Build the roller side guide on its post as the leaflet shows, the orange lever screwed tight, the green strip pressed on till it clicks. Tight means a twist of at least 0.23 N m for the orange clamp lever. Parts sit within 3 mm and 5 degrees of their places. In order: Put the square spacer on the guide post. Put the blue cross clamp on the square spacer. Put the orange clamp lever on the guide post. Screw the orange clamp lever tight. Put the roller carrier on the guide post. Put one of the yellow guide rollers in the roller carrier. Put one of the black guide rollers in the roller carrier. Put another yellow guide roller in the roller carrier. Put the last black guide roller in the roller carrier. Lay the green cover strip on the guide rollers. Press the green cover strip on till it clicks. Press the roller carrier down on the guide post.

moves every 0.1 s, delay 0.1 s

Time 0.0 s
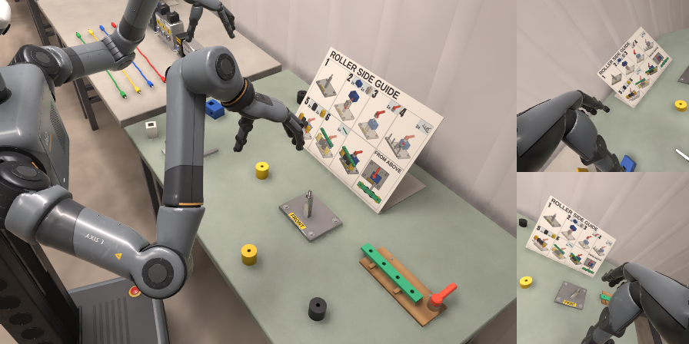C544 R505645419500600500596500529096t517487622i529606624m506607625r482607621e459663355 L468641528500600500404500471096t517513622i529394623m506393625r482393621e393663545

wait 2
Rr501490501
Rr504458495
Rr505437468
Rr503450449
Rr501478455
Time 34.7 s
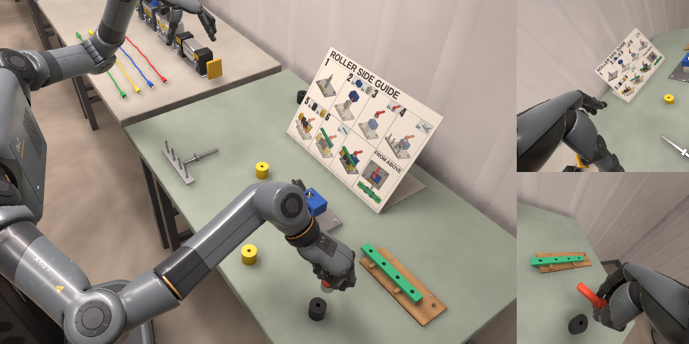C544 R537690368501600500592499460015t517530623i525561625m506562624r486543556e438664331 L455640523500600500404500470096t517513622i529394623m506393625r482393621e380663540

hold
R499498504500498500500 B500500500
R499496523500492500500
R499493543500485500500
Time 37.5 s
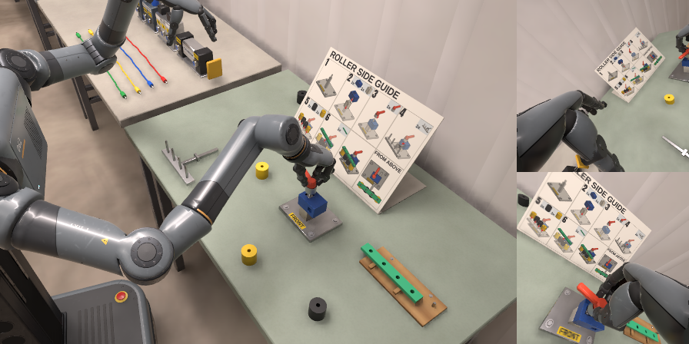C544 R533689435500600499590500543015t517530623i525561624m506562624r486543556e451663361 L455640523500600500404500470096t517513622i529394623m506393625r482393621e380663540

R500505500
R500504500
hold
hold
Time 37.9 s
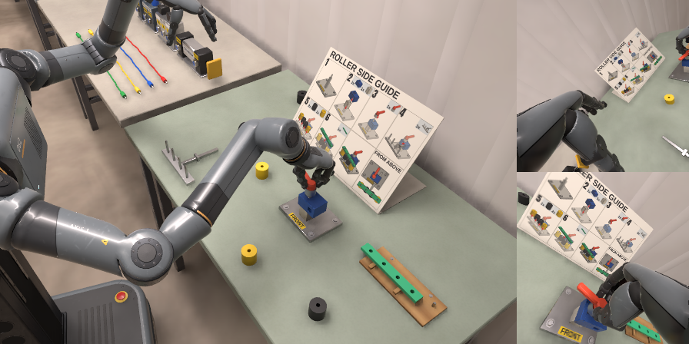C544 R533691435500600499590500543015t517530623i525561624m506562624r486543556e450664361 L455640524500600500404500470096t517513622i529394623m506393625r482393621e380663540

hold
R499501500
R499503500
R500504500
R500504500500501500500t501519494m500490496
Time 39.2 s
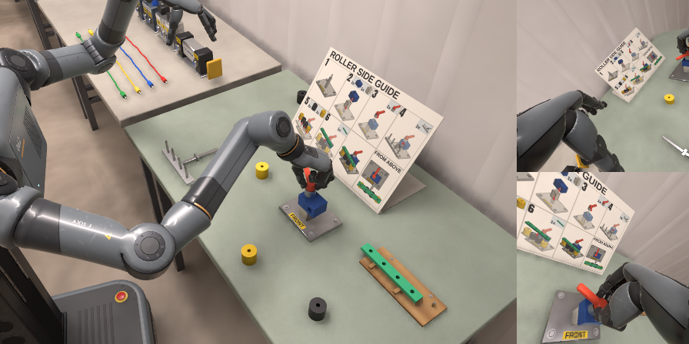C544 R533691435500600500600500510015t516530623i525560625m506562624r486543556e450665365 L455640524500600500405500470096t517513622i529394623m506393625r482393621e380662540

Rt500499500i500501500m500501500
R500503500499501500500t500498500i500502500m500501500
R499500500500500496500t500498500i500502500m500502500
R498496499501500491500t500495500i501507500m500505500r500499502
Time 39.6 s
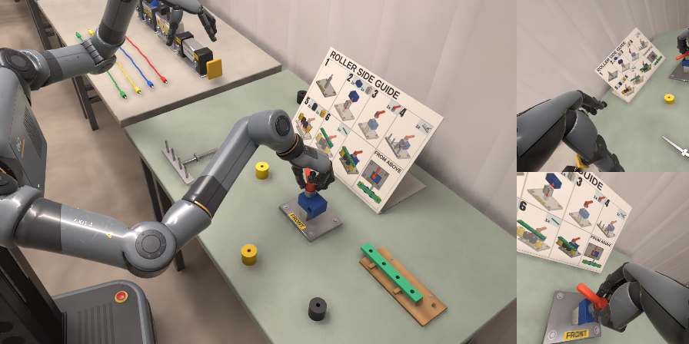C544 R533692435500600500600500506019t516528623i525563625m506564625r486543556e450665366 L455640524500600500405500470096t517513622i529394623m506393625r482393621e380663540

R497494499501500488500t501489500i501512500m500511500r500499505
R497494499501500488500t501485500i501516500m500515500r500497506
R498495499501500488500t500483500i502517500m500517500r500498506
R498495499501500488500t500483500i502517500m500517500r500499505
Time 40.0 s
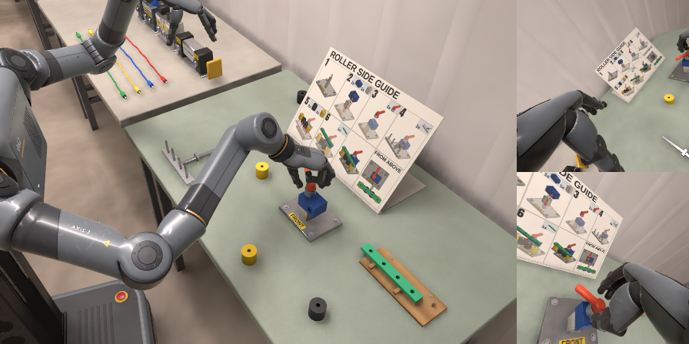C544 R533690435515599501599484506041t517518623i526575625m506575625r487541561e448668361 L455640523500600500404500470096t517513622i529394623m506393625r482393621e380663540

R498495499501500488500t500483500i502517500m500517500
R500495501501500489500t500483499i502516499m500517500r500500502
R512498515t500486498i501514498m500515499
R525499528500500498500
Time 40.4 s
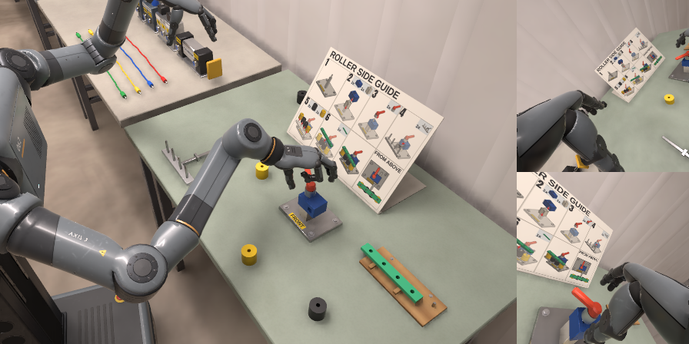C544 R533687435533594502594467505085t517496623i528598625m506597625r487540566e446671357 L455640523500600500404500470096t517513622i529394623m506393625r482393621e380663540

R532499529m500505500e512485537
R533500520
R534499503
R533499488
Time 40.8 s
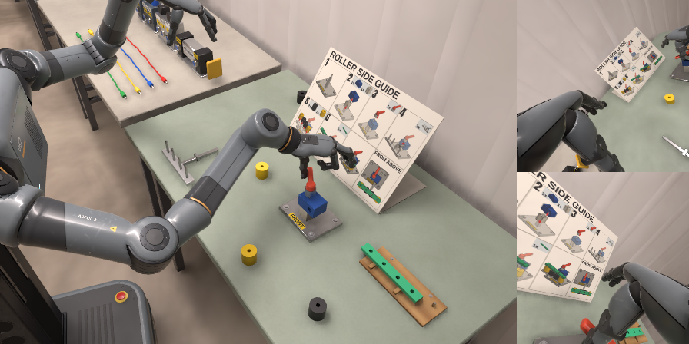C544 R545687445534594502594466506096t516487621i529606623m506608625r487540566e451666371 L455641524500600500405500470096t517513622i529394623m506393625r482393621e380663540

R526500475
R516501468
R501502464
R487500466
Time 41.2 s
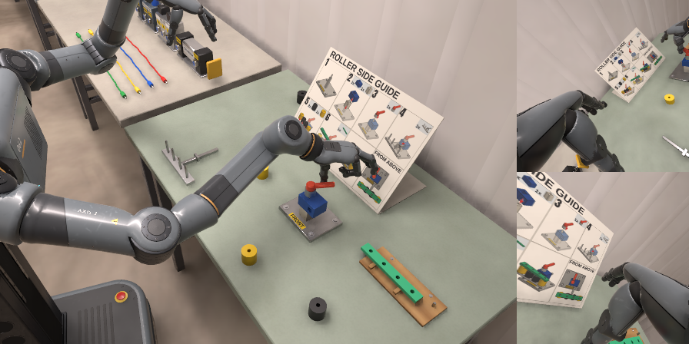C544 R556688437534594502594466506096t517487621i529606623m506608625r487540566e451664372 L455641524500600500405500470096t517513622i529394623m506393625r482393621e380663540

R476499474e491508461
R469499485e490507467
R466501500e492507480
R468501515t500499499
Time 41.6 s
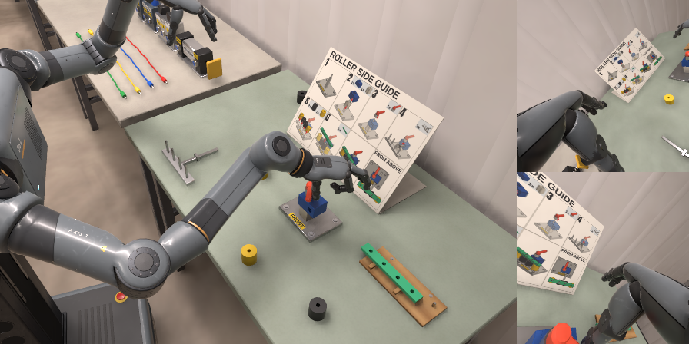C544 R547687425535594502594465505096t517488622i529606623m506608625r487540566e448668356 L455640523500600500404500470096t517513622i529394623m506393625r482393621e380663540

R477501527
R487501534
R502501535t501501500
R515501532t501502501
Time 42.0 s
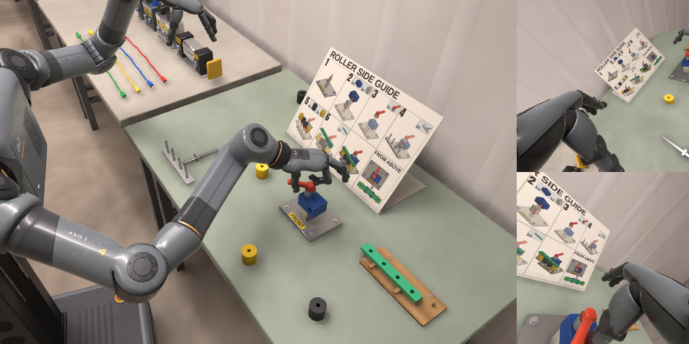C544 R537688435535594502594465505096t516488621i529606623m506608625r487540566e447670358 L455640523500600500404500470096t517513622i529394623m506393625r482393621e380663540

R527500523t502504501
R534500512t502505501
R534500496
R530500485
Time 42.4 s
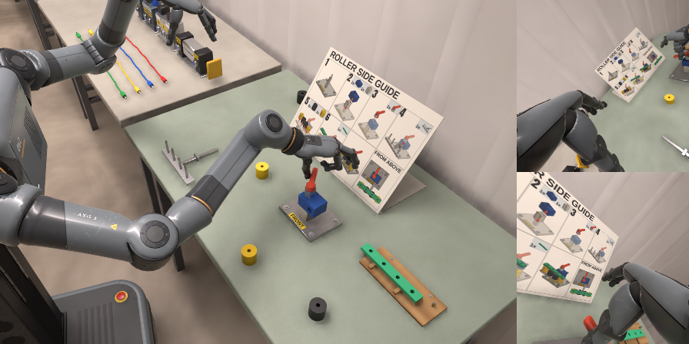C544 R547688445534594502594466506096t518490622i529606623m506608625r487540566e450666373 L455640524500600500405500470096t517513622i529394623m506393625r482393621e380663540

R519499486
R507499493
Rt499501501
hold
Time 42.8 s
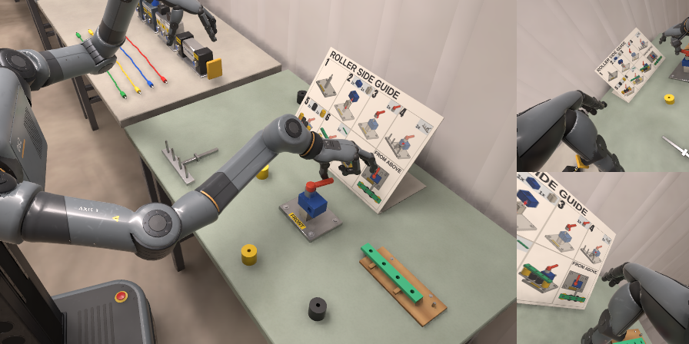C544 R556688441534594502594466506096t519492622i529606623m506608625r487540566e451664375 L455640523500600500405500470096t517513622i529394623m506393625r482393621e380663540

R500500500
hold
R500500499
R501499488t499499499e501498488
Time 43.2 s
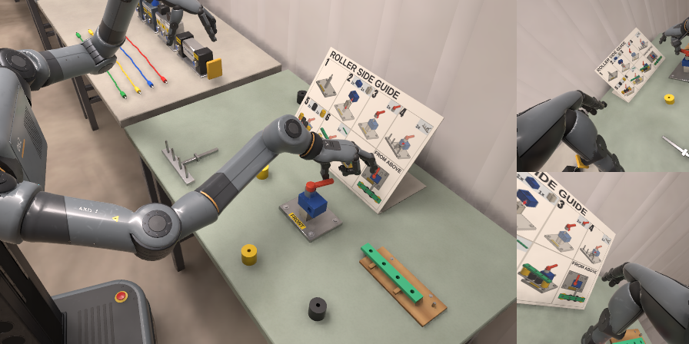C544 R556688441534594502594466505096t518493623i529606623m506608625r487540566e451664375 L455640524500600500404500470096t517513622i529394623m506393625r482393621e380663540

R503499472
R495499465t498499499
R483500467
R472500478
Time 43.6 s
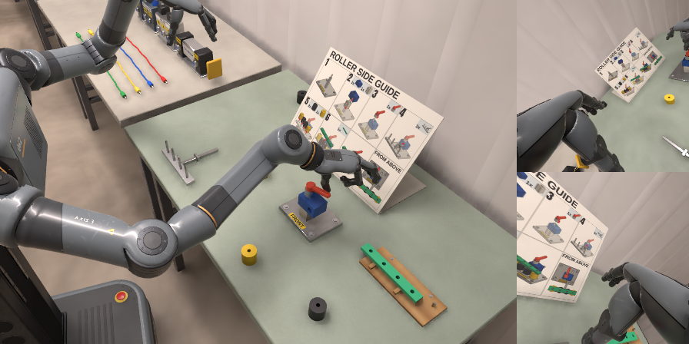C544 R554688430534594502594465505096t518493622i529606623m506608625r487540566e451665366 L455641524500600500404500470096t517513622i529394623m506393625r482393621e380663540

R464500492
R465499508
R470500521t500499500e498504500
R482500532t501499500e504500515
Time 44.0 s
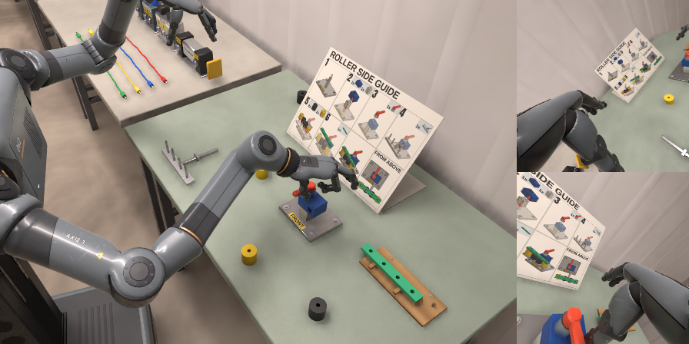C544 R540688428535594502594465505096t516493622i529606623m506608625r487540566e446670354 L455640523500600500404500470096t517513622i529394623m506393625r482393621e380663540

R496500537
R511500534t502499500
R523500528
R532500514
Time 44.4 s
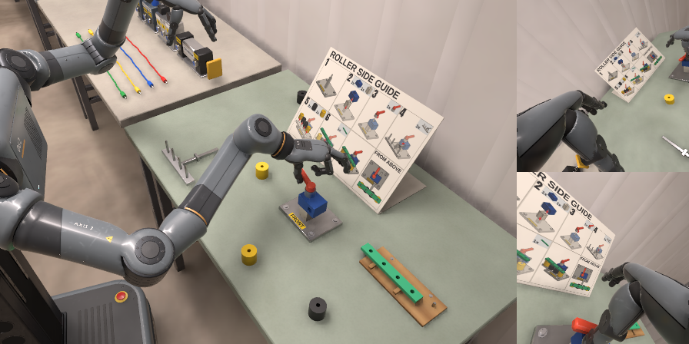C544 R541688442534594502594466506096t517491622i529606623m506608625r487540566e449669364 L455640524500600500404500470096t517513622i529394623m506393625r482393621e380663540

R536500499
R532500483t501501500
R524501471
R510501464e499500474
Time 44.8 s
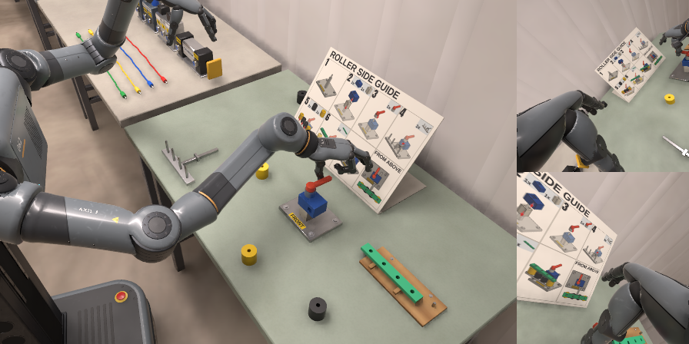C544 R554688440534594502594466506096t519491622i529606623m506608625r487540566e451664374 L455641524500600500405500470096t517513622i529394623m506393625r482393621e380663540

R494501464t499501500
R479500471
R469499480
R466499495t499499500
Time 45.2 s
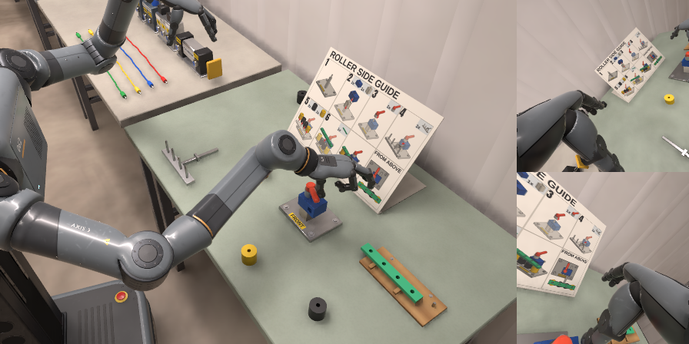C544 R550688427535594502594465505096t518493622i529606623m506608625r487540566e449666361 L455640523500600500404500470096t517513622i529394623m506393625r482393621e380663540

R466500510t499499500
R474501525
R485501535e505500520
R500500537
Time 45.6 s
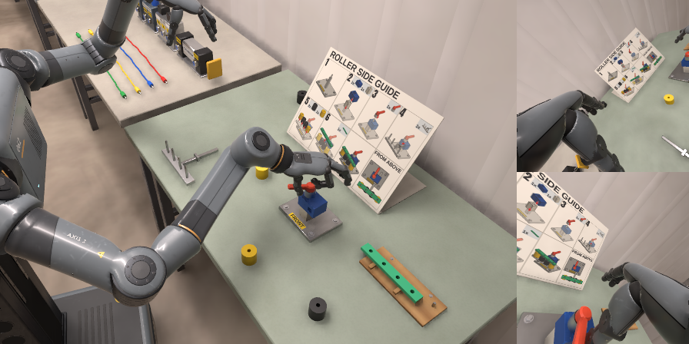C544 R538688432535594502594465505096t517493622i529606623m506608625r487540566e446670355 L455640523500600500404500470096t517513622i529394623m506393625r482393621e380663540

R514499534
R526500524
R533500511
R534499494t501501500
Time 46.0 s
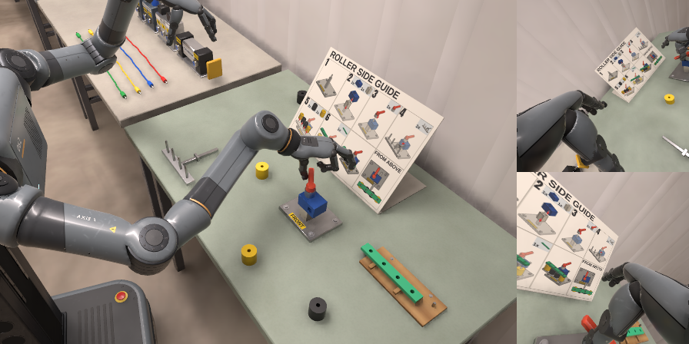C544 R545689445534594502594466506096t517491622i529606623m506608625r487540566e450667369 L455640524500600500405500470096t517513622i529394623m506393625r482393621e380663540

R531499480
R520499469
R507499463e499501471
R491500465e495505461
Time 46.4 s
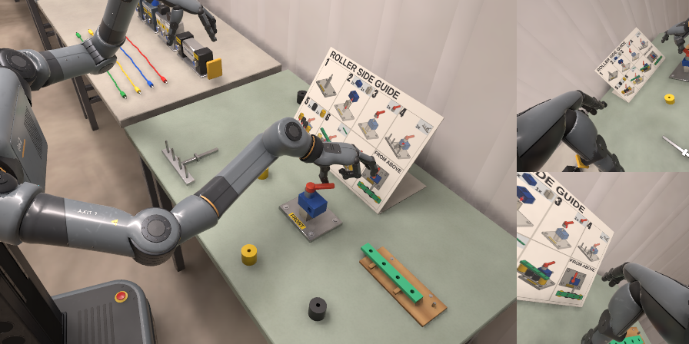C544 R556688436534594502594466506096t518491622i529606623m506608625r487540566e451664372 L455641524500600500405500470096t517513622i529394623m506393625r482393621e380663540

R477500471
R468499484
R464499498
R467500515
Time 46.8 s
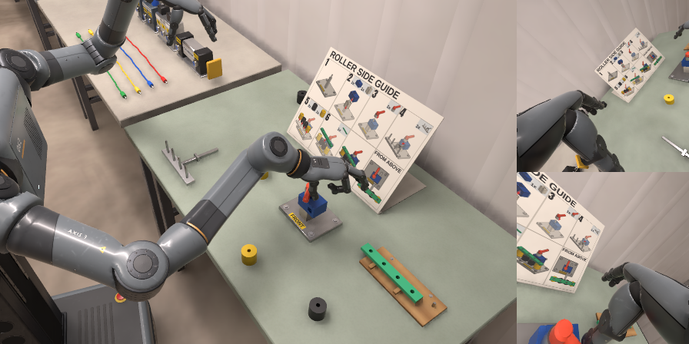C544 R546688426535594502594465505096t518493622i529606623m506608625r487540566e448667356 L455640523500600500404500470096t517513622i529394623m506393625r482393621e380663540

R474501528
R487501536e506500523
R502500538e509494532
R518500531
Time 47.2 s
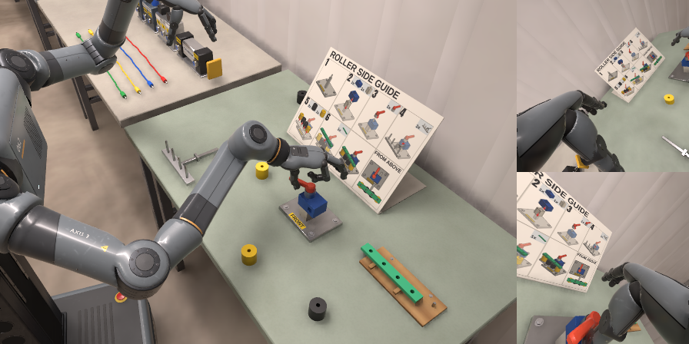C544 R537688437535594502594465505096t517492622i529606623m506608625r487540566e448670358 L455640523500600500404500470096t517513622i529394623m506393625r482393621e380663540

R530501522
R533500509
R529500498
R522500491t501502501
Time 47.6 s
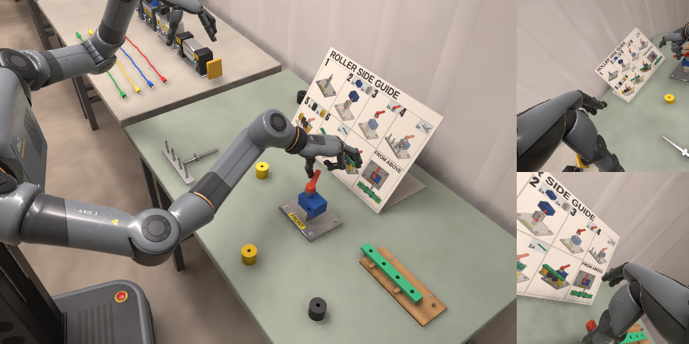C544 R549688445534594502594466506096t518490621i529606623m506608625r487540566e451665373 L455641524500600500405500470096t517513622i529394623m506393625r482393621e380663540

R517500488
R513501487t499505501
R509501488t497507501
R507501490t495507501
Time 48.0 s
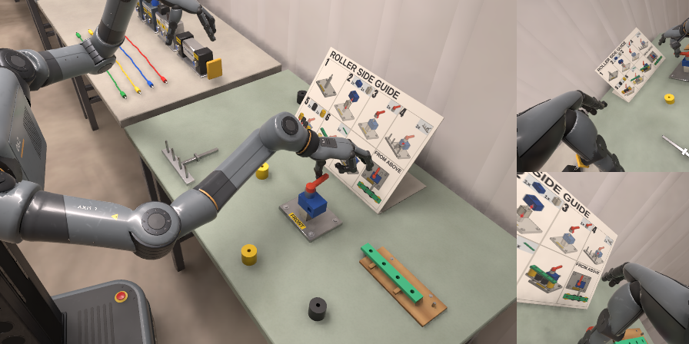C544 R554688443534594503594466506096t522485621i529606623m506608625r487540566e452663375 L455640524500600500405500470096t517513622i529394623m506393625r482393621e380663540

R506501491t493507501 L502500498
Rt492507501
Rt491507501
Rt490508501
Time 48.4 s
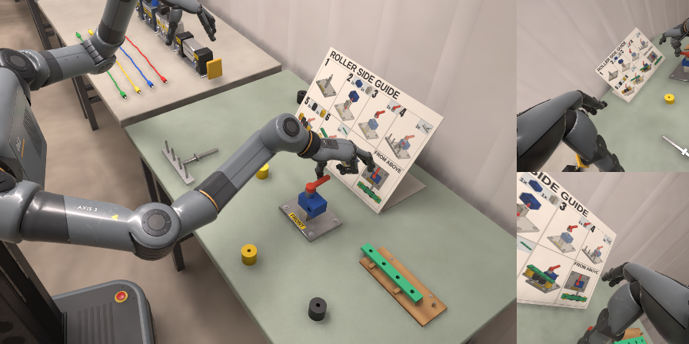C544 R554688442534594503594466505096t522485621i529606623m506608625r487540566e452663375 L455640524500600500405500470096t517513622i529394623m506393625r482393621e380663540

Rt489508501
R503500495t488508501
R499498501t488508501
R497492503t488507501
